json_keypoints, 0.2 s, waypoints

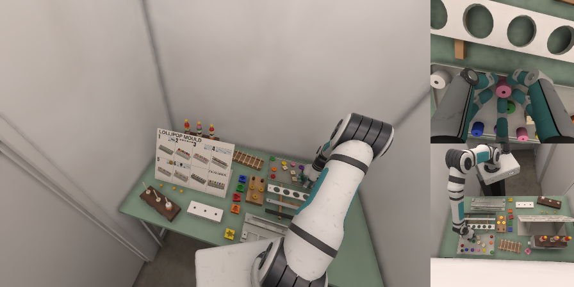R 468 -401 25, 0 0 -100, 93 38 0, 32, tips 0 -24 147, 23 -7 146, 14 20 146, -14 19 147, -23 -8 147. Base. Camera 22 173 878, 69 -10 -72, -14 -99 0
{"arm": {"points": [467.9, -400.6, 144.7, 443.9, -410.6, 24.7, 492.3, -390.9, 24.7], "thumb": [0.0, -24.3, 146.6], "index": [23.1, -7.1, 146.2], "middle": [14.3, 19.8, 146.4], "ring": [-14.1, 19.1, 146.5], "little": [-23.3, -7.8, 146.6]}, "base": [0.0, 0.0, 0.000]}

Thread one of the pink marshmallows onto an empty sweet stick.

{"arm": {"points": [467.7, -400.6, 144.2, 446.7, -409.4, 24.2, 489.4, -392.0, 24.2], "thumb": [0.0, -20.2, 146.6], "index": [19.5, -6.6, 146.2], "middle": [11.8, 16.8, 146.3], "ring": [-11.5, 15.6, 146.5], "little": [-19.3, -6.3, 146.6]}, "base": [0.1, -0.1, 0.000]}
